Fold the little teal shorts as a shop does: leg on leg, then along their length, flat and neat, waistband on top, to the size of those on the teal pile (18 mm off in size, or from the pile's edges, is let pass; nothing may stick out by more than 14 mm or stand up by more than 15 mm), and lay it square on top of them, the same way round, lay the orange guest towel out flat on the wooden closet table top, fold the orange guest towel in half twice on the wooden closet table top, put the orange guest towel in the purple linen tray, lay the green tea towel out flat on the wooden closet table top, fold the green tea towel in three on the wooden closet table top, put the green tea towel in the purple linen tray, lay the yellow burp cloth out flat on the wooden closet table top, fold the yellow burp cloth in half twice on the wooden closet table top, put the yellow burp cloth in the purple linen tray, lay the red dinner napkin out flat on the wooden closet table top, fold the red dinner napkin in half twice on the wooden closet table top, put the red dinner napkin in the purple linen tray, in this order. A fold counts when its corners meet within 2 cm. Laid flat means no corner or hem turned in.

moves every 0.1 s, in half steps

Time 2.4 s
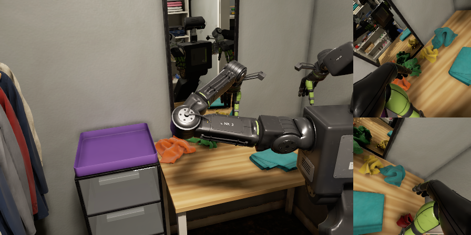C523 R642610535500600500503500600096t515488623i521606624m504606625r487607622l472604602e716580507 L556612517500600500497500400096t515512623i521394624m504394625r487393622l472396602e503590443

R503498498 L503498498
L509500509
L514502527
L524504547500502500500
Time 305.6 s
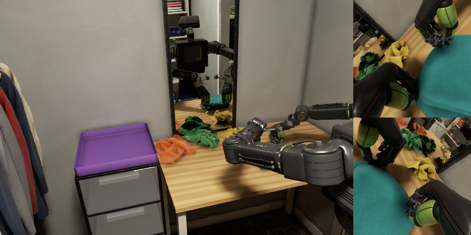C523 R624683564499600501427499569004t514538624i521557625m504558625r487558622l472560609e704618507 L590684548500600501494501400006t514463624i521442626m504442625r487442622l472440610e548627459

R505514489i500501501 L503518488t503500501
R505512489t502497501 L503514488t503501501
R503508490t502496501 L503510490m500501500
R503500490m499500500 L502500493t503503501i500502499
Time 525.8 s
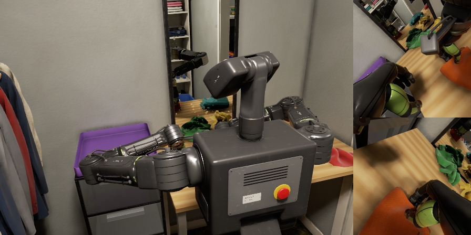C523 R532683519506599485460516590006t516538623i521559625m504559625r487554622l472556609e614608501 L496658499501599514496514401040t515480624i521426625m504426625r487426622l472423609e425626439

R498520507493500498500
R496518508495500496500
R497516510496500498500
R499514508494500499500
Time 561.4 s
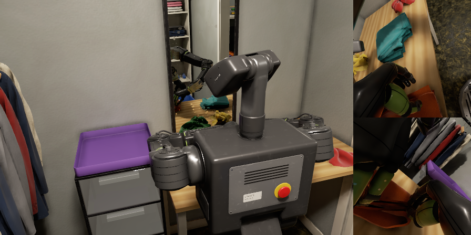C523 R540680525467594489412465469001t516543622i521559625m504559625r488556622l473557609e630626493 L563677494482597486424477439040t515480624i521426626m504426625r487425621l473423609e477628474

R491476491498500507500r500499500 L506506498
R492484493498500504500m500496498l500499500 L502504499
Rt501510496i500491497m500495498r500499500
hold
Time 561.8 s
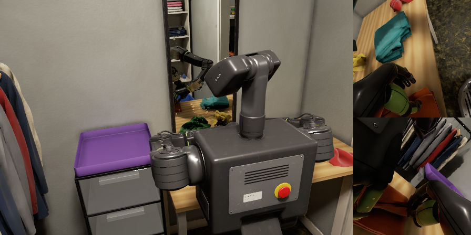C523 R539678524464593487413462469001t516543622i521559625m504558625r488555622l473556609e631626492 L564678494481597485424476439040t515480624i521426626m504426625r487425621l473423609e479628474

hold
Rr500499500
Rl500499500 L495498504498500501500
L489502515496500505500
L481506529494500509500
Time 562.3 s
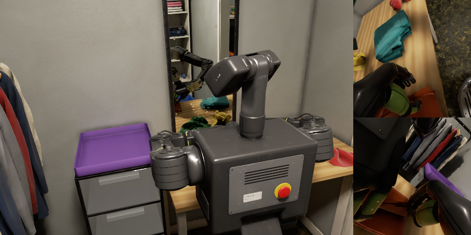C523 R539678524464593487413462469001t516542622i521559625m504558625r488554622l473556609e631626492 L563679496479596484425474440040t515480624i521426626m504426625r487425621l473423609e479628474

L477512537491500511500
L479516535491500511500
L485522521493500510500
L492528506495500506500
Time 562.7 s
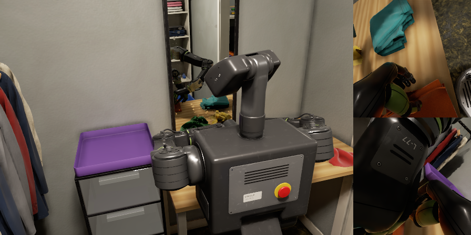C523 R539678524464593487413462469001t516542622i521559625m504558625r488554622l473555609e631626492 L559682503471593477427464442040t515480624i521426626m504426625r487425621l473423609e482627475

L495534496
L495530494
L494520495
L490508493
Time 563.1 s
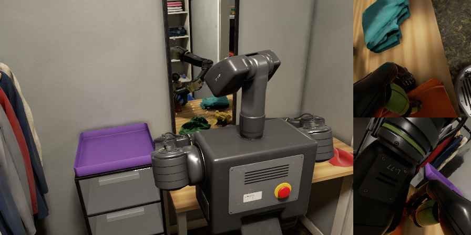C523 R539678524464593487413462469001t516542622i521559625m504558625r488554622l473555609e631626492 L558689502471593476428462442040t515480624i521426626m504426625r487425621l473423609e482631474

L485498486
L483494483
L481492484
L483494487t500499500i500501500m500502500r500501500l500502500e483492500
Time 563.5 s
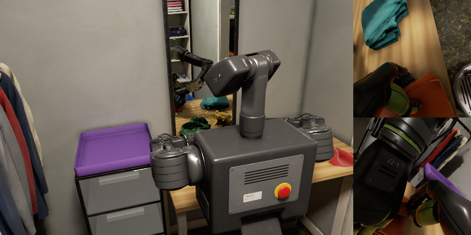C523 R539678524464593487413462469001t516542622i521559625m504558625r488554622l473555609e631626492 L554688499471593476428462442040t515480624i521426626m504426625r487425621l473423609e478631473

Re500494503 L490494493
L495494494t500496500i500503500m500501500r500507500l500507500
Lt501485497i500509498m501503499
L498494497t500495500i500506500m500505500
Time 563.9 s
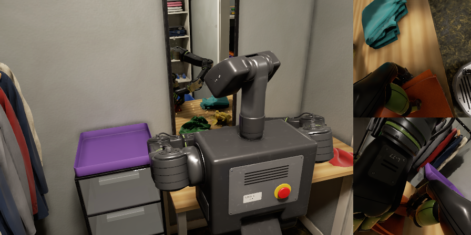C523 R539678524464593487413462469001t516542622i521559625m504558625r488554622l473555609e631625493 L553688498471593476428462442031t515475624i521430625m504428625r487431622l473429609e477630474

Lt500497500i500504500m500505500r500503500l500502500
L499496498t499501501i500503500m500504500r500505500l499505500
L499496498t500498500i500504500m500505500
Lt500497500i500505500m500505500r500505500l500505500
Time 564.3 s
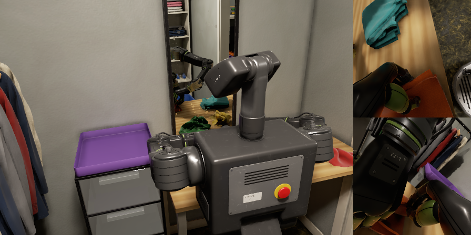C523 R539678524464593487413462469001t516542622i521559625m504558625r488554622l473555609e631625493 L553687498471593476428462442022t515472624i521436625m504434625r487436622l472434609e477630474

L499496498t500497500i500504500m500505500r500504500l500504500
Lt500497500i500504500m500505500
Lt500497500l500502500
Lt500499500i500501500m500501500r500504500l500504500
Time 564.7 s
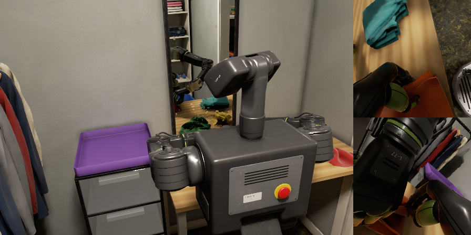C523 R539678524464593487413462469001t516542622i521559625m504558625r488554622l473555609e631625493 L553687499471593476428462442013t515468624i521440625m504440625r487440622l472438609e477630474

Lt501489497i500506498m500503499r500506500l500506500
Lt502480493i499511496m500505498
Lt502481493
Lt503476489i499514495m501507497
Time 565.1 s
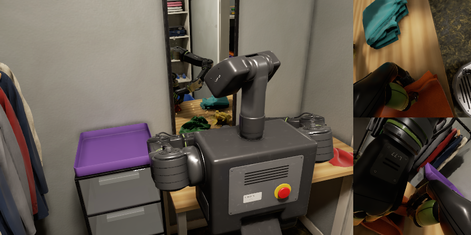C523 R539678524464593487413462469001t516542622i521559625m504558625r488554622l473555609e631625493 L553687499471593476428462442003t516461623i521444624m504442624r487445622l472443609e477630474

L499496498t503473487i499516494m501508497r501501500l500501500
Li499516493r501502500
Lt504472486i499517493m500509497l500502500
L500498497502500499500m500509496r500503500l500502500
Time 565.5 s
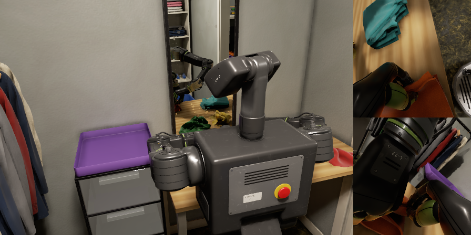C523 R539678524464593487413462469001t516542622i521559625m504558625r488554622l473555609e631625493 L553687499471593476428462442002t515460623i519444625m504443625r488447622l472445609e477629474

L499496496503500498500t504471486i501518493m500510496l500502500
L496494495504500495500l500502500
L496488495506500491500t504470485i500519492r500502500l500502500
L496482495507500490500m501511496l500502500
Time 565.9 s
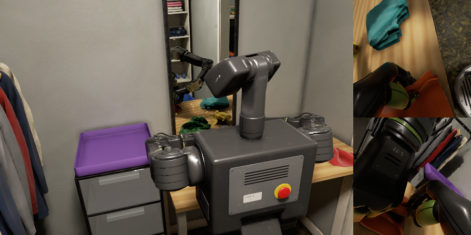C523 R539678524464593487413462469001t516542622i521559625m504558625r488554622l473555609e631625493 L553686498474594479426467441001t517460623i525445625m504443625r488449622l472447609e474630473

L496478495509500491500
L498478497509500491500m501511495r500502499
L498480497505500494500t502469484l500501500
L496486498502500496500
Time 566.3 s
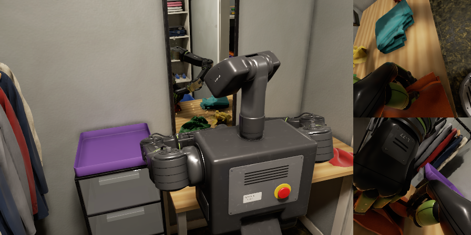C523 R539678524464593487413462469001t516542622i521559625m504558625r488554622l473555609e631625493 L553682498480597484424475440000t518460623i526445625m504444626r488450622l472448609e470629472

hold
hold
L500498497
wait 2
Lt501470485r500501500
L500500497500500503500t500477490i494514494m501507496r500498500l500498500
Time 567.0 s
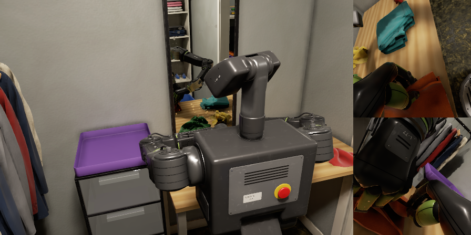C523 R539678524464593487413462469001t516542622i521559625m504558625r488554622l473555609e631625493 L553681498481597484424475440000t518460623i526445625m504444626r487450622l472448609e470629472

L502502499496500505500t498493498i495505498m500501499r500493500l500495500
L503502500495500506500t497506501i496496500m500495500r500493500l500489500
L501502502495500506500t498511501i498492500m500492500r500489500l499489500
L503502500496500508500m500494500r500493500l500494500
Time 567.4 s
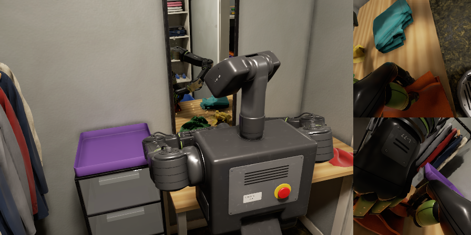C523 R539678524464593487413462469001t516542622i521559625m504558625r488554622l473555609e631625493 L554682499477595481425470441010t515465624i521441625m504440625r487442622l472439609e473629473

L501504502494500509500t500511501i500490500m500492500r500491500l500492500
L503506500493500508500t500505500i500495500m500496500r500494500
L504506502496500505500t500505500i500494500m500494500r500492500l500492500
L505506504498500504500t500504500r500494500l500494500
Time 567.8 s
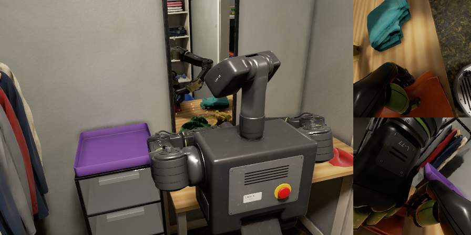C523 R539678524464593487413462469001t516542622i521559625m504558625r488554622l473555609e631625493 L554683499471593477427463442027t515474624i521432625m504432626r487433622l472431610e477628474

L509506506i500497500m500496500
L513506508t500504500i500497500m500497500r500497500l500497500
L514504509l500498500
L514504509i500498500m500498500r500498500l500498500
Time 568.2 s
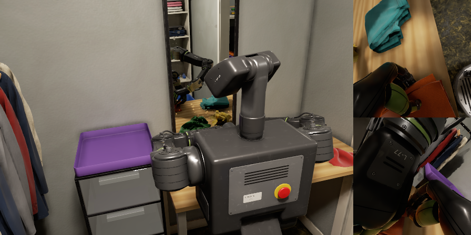C523 R539678524464593487413462469001t516542622i521559625m504558625r488554622l473555609e631625493 L557685501470593477427462442036t515479624i521428626m504428626r487428622l472426610e481629475

L509502506
hold
L499498498
hold
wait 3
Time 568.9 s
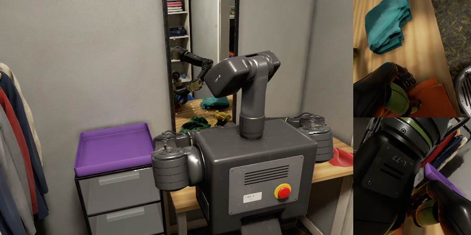C523 R539678524464593487413462469001t516542622i521559625m504558625r488554622l473555609e631625493 L558686502471593477427462442038t515479624i521427626m504427626r487426622l473425610e483629475

L494500499
L490502500
L484502499
L483500497
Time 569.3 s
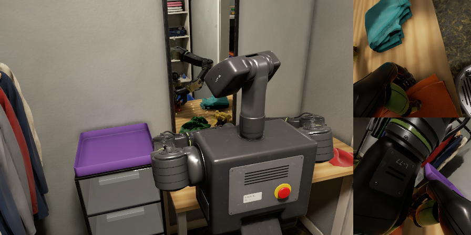C523 R539678524464593487413462469001t516542622i521559625m504558625r488554622l473555609e631625493 L556686503471593477427462442038t515479624i521427626m504427626r487426622l473425610e481629475

L482500493
L482498489
L484498485
L485496483t500498500i500501500m500501500r500505500l500505500
